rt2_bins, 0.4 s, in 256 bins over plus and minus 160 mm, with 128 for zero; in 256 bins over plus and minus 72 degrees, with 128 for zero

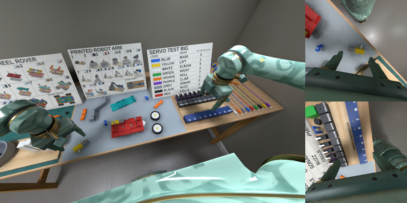R 379 -359 142, 0 0 -100, -100 0 0, 97. L 352 286 83, -1 0 -100, -51 86 0, 78. Base. Camera 134 -18 535, 60 -15 -78, -24 -97 0

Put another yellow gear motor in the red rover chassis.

0 128 128 128 128 128 128 30 128 128 111 128 128 128 75 128 128 128
